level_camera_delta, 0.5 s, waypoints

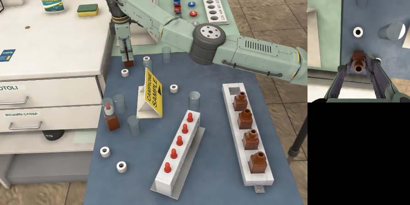R -157 658 930, 0 100 0, 12 0 -99, 35. Base. Camera 715, -6 71 70, 100 8 0

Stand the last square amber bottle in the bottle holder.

R505450497500500500491
